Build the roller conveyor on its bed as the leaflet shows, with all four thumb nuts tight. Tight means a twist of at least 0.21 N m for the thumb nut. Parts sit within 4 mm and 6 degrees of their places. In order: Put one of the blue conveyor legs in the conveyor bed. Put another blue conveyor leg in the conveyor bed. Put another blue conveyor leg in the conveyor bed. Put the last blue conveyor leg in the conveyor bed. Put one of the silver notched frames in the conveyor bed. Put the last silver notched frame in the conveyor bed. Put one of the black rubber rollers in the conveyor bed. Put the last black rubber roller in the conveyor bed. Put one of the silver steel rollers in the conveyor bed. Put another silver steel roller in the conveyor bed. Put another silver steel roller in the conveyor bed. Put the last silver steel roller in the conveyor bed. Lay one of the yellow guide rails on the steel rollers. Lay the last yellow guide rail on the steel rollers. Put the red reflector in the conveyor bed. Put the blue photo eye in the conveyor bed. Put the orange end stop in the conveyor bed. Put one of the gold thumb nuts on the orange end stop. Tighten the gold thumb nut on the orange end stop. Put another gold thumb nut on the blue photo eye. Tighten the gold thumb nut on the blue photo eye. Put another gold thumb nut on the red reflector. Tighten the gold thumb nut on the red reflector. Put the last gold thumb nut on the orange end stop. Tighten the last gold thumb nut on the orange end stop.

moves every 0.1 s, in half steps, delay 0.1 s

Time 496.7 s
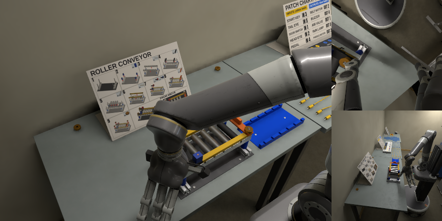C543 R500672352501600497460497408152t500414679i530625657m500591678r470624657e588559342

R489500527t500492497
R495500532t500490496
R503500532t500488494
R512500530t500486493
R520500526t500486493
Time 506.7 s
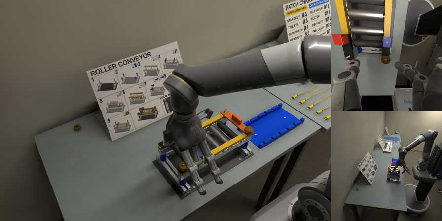C543 R513667378502600498557497418096t500413677i530625657m500532678r470625657e592558340

R501512498t500510498
R500512500500500500500t500514499
Rt500521499
Rt500522500
Rt500519500
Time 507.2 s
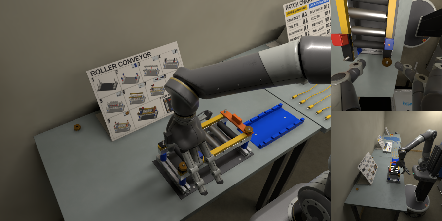C543 R513669378502600498558497418072t500437676i530624657m500532678r470624658e592558341

Rt500515500
Rt500512500
Rt500512500
Rt500512500
Rt500512500
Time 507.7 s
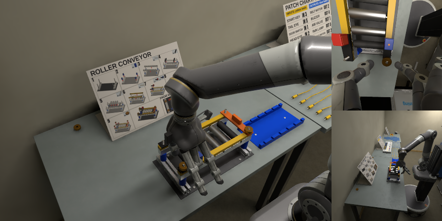C543 R513669378502600498558497418053t500456676i530624657m500532678r470624658e592558341

Rt500505499i500499500m500491498r500500499
Rt500515496i500497503m500474492r500497503
R500502500t500505500i500501499m500501501r500501499
R501506498t500510499i500502498m500495499r500501499
R503510500t500498502i500503497m500515504r500503497
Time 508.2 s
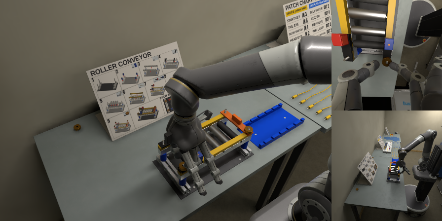C543 R513669378502600498558497418030t500469675i530623659m500522676r470623659e591558341

R503512500i500502498
R501514498
R501514498
R501512498m500501500
hold
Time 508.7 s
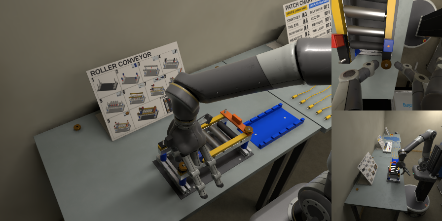C543 R513673378502600498558497418041t500467676i530624657m500531678r470624657e591559342

hold
R500500500
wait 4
R500500503t500505500m500496500
Rt500512500m500488500
Rt500512500m500488500
Rt500512500m500488500
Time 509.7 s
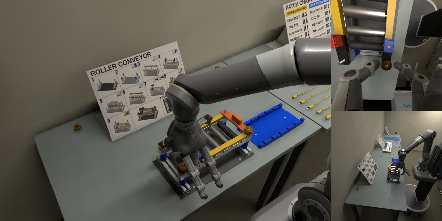C543 R513673378502600498558497418028t500473676i530624657m500525678r470624657e591559342

Rt500507497i500498502m500490496r500498502
Rt500517492i500493506m500473487r500493506
R500500497500502500500t500527486m500459477r500493506
R498498499500514500500t500528486i500492506m500459477r500492506
R498498499500528500500t500530486i500492506m500457477r500492506
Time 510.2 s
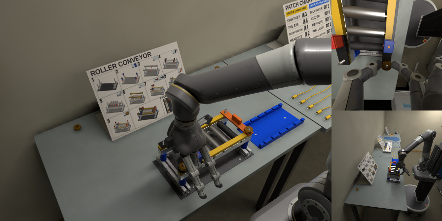C543 R513673378502600498556497417022t500476675i530618662m500521677r470618662e591559343

R498498499500534500500i500492506r500492506
R498498499500534500500i500492505r500492505
R496498499500534500500i500492505m500457476r500492505
R496498499500536500500i500492505r500492505
R496498499500536500500i500492505r500492505
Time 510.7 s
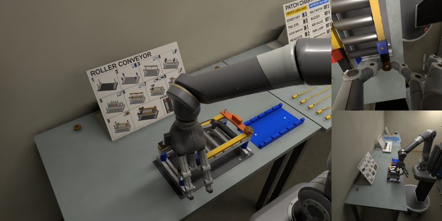C543 R514673378503600498528497404021t500477675i530606671m500521678r470606671e591559342

R496498499500536500500
R496498499500536503500
R494498501500534503500
R494498501500522500500
hold
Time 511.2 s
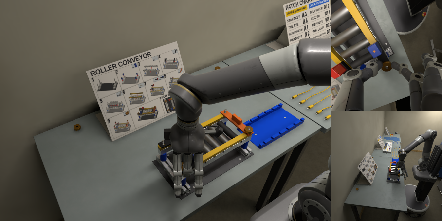C543 R514673377501600497498497400021t500477675i530600675m500521677r470599675e591559342

hold
Rt500522491m500466484
Rt500508497m500488496
Rt500499500m500501500
Rt500498500m500502500
Rt500497500m500502500
Rt500496500m500502500
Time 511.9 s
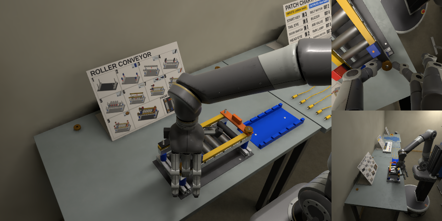C543 R513673377502600497496497400027t500475675i530599675m500525678r470599675e591559342

Rt500491500i500512493m500507499r500512492
Rt500493500i500515491r500515491
Ri500514491m500505500r500516490
Ri500509493r500514490
Ri500506495r500507494
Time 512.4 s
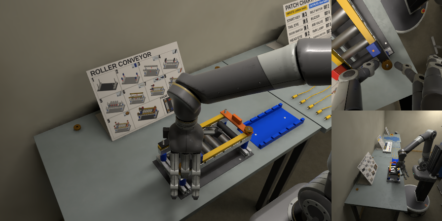C543 R513673377501600497496497400042t500467675i530614666m500532678r470616664e591559342

Ri500505496r500505496
Ri500506495r500505496
Rm500499500
Ri500505496r500504496
R500498500i500505496
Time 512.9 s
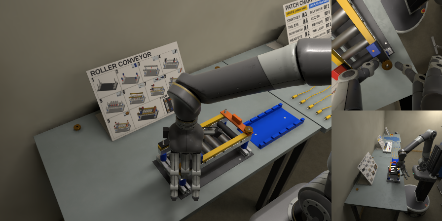C543 R513673377501600497496497400042t500467675i530618663m500532678r470623659e591559342

R500490500e503492500
R502478501i500504496e503478500
R502464501i500503497e501464498
R500452500e502458497
R500448500e504458495
